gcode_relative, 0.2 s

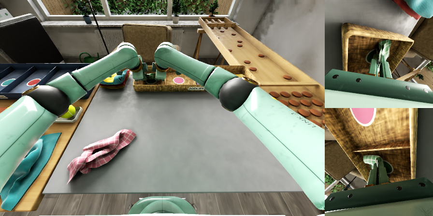R 753 19 829, 54 15 -83, -84 10 -53, 3. L 752 104 828, 54 -15 -83, 84 10 53, 7. Base. Head 0 52. Camera 216 0 1206, 62 0 -78, 0 -100 0

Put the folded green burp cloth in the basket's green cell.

T1 G91 G1 X-9.1 Y-0.1 Z-9.1 A0.3 B2.4 C0.6 S0.0
T2 G91 G1 X-9.4 Y-0.5 Z-9.4 A-0.1 B2.5 C-0.4 S7.5
